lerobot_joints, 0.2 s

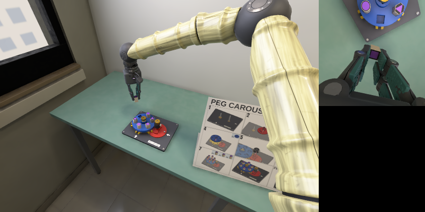R joints 118 9 55 84 124 67 43, 799 91 129, 0 0 -100, -27 96 0, 18. Torso joints 575. Base. Head -3 41. Camera 135 -5 612, 76 -4 -65, -5 -100 0
{"j1.pos": 118.3, "j2.pos": 9.2, "j3.pos": 54.7, "j4.pos": 83.6, "j5.pos": 123.8, "j6.pos": 66.9, "j7.pos": 42.6, "grip.pos": 16, "t1.pos": 575.0, "forward.pos": 0.0, "left.pos": 0.0, "turn_left.pos": 0.0, "pan.pos": -3.1, "tilt.pos": 40.5}

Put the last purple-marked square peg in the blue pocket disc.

{"j1.pos": 119.9, "j2.pos": 12.2, "j3.pos": 55.5, "j4.pos": 91.5, "j5.pos": 122.0, "j6.pos": 65.7, "j7.pos": 39.2, "grip.pos": 9, "t1.pos": 574.9, "forward.pos": 0.1, "left.pos": 0.1, "turn_left.pos": 0.0, "pan.pos": -3.1, "tilt.pos": 40.5}
